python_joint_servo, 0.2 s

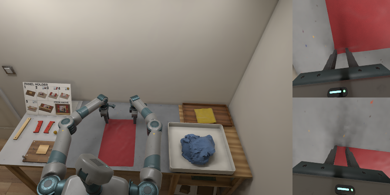R joints 85 8 -93 42 -90 83 -58, 799 -101 17, 0 3 -100, -100 -3 0, 36. L joints 83 15 -87 51 -95 86 -53, 787 143 18, 0 -2 -100, -100 -3 0, 36. Torso joints 635. Base. Camera -251 -236 1349, 71 3 -70, 5 -100 2
right.servo_j([1.489, 0.143, -1.615, 0.735, -1.566, 1.454, -1.013])
right.gripper.move(0.036)
left.servo_j([1.456, 0.260, -1.521, 0.882, -1.651, 1.499, -0.917])
left.gripper.move(0.036)
torso.move(0.635)
base.move(0.000, 0.000, 0.000)

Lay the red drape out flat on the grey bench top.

right.servo_j([1.483, 0.141, -1.616, 0.729, -1.568, 1.449, -1.016])
left.servo_j([1.450, 0.258, -1.523, 0.876, -1.653, 1.492, -0.920])
